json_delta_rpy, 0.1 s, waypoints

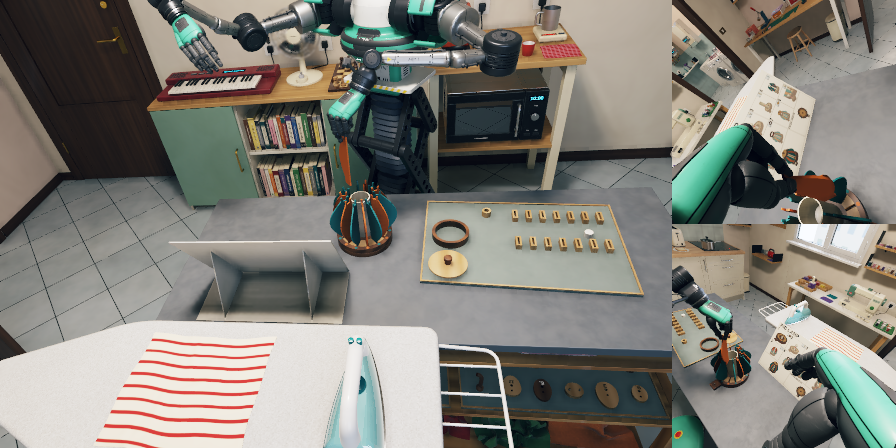R 533 -213 1338, -34 26 -90, 59 81 1, 96, tips 15 -12 123, 21 106 124, 4 106 125, -13 107 122, -28 104 102. L 451 150 1124, 3 -2 -100, -94 34 -3, 0, tips 15 -40 125, 16 -55 126, 6 -44 66, -10 -41 59, -22 -41 54. Base. Camera 1333 901 1764, -56 -53 -63, -60 79 -13

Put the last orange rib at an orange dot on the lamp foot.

{"right": {"position": {"x": 0.2, "y": 0.1, "z": 0.1}, "rotation": {"roll": -0.3, "pitch": -0.3, "yaw": -0.6}, "thumb": {"thumb_x": 0.0, "thumb_y": 0.1, "thumb_z": 0.0}, "index": {"index_x": 0.0, "index_y": -0.1, "index_z": 0.0}, "middle": {"middle_x": 0.0, "middle_y": -0.1, "middle_z": 0.0}, "ring": {"ring_x": 0.0, "ring_y": -0.1, "ring_z": 0.0}}, "left": {"position": {"x": 0.3, "y": -0.6, "z": -68.9}, "rotation": {"roll": 0.0, "pitch": -0.2, "yaw": -0.3}, "thumb": {"thumb_x": 1.0, "thumb_y": -8.0, "thumb_z": -2.3}, "index": {"index_x": 2.0, "index_y": 7.8, "index_z": -2.2}, "middle": {"middle_x": 0.0, "middle_y": 0.0, "middle_z": -0.1}, "ring": {"ring_x": -0.2, "ring_y": -0.2, "ring_z": -0.1}, "little": {"little_x": 1.0, "little_y": 0.5, "little_z": 0.8}}, "base": {"forward": -0.1, "left": 0.3, "turn_left": 0.0}}
